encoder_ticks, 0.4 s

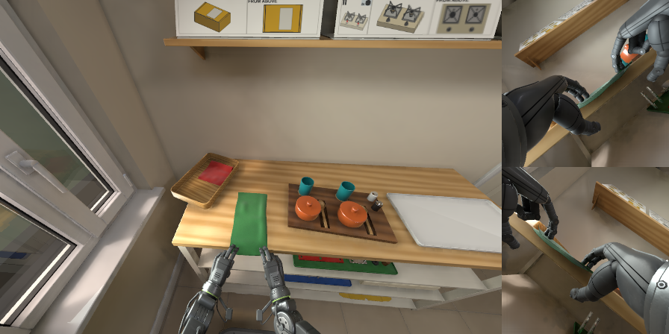R joints -11 20 -50 87 -121 -41 133, 381 -27 846, 78 26 -57, 54 18 82, 47, tips 13 10 104, 20 70 106, 5 69 105, -8 34 56, -18 33 50. L joints -28 -1 -7 90 -24 31 17, 379 88 844, 78 -26 -57, -54 18 -82, 48, tips 13 -9 104, 20 -69 105, 5 -71 105, -8 -34 55, -18 -32 50. Torso joints 851. Base. Head 4 42. Camera 133 5 1528, 74 5 -67, 7 -100 0
1925,2273,1484,3039,667,1579,3558,47,13,10,104,20,70,106,5,69,105,-8,34,56,-18,33,50,1729,2036,1965,3072,1771,2404,2243,48,13,-9,104,20,-69,105,5,-71,105,-8,-34,55,-18,-32,50,851,0,0,2048,2094,2525

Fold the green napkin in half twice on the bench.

1923,2273,1493,3059,679,1597,3540,31,13,18,104,20,61,106,6,61,105,-8,34,56,-17,33,50,1737,2042,1958,3090,1769,2374,2253,32,13,-22,105,20,-57,105,6,-71,105,-8,-34,55,-18,-32,50,851,0,0,2048,2094,2525
